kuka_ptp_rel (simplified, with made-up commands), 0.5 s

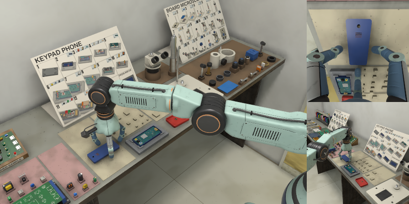R joints -12 67 15 -2 87 62, 667 151 26, 0 0 -100, 64 -76 0, 79, tips 0 -50 147, 40 23 147, -40 23 147. Torso joints 157. Camera 159 778 866, 36 -69 -63, -89 -46 0

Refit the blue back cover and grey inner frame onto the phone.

PTP_REL {A1 0.04, A2 -1.51, A3 3.80, A4 -0.01, A5 -2.30, A6 0.06}
GRIP(73.9)
SET_thumb({thumb_x 0.0, thumb_y 9.0, thumb_z 0.0})
SET_index({index_x -1.7, index_y -1.6, index_z -0.5})
SET_middle({middle_x 1.7, middle_y -1.6, middle_z -0.5})
SET_torso({t1 -1.2})
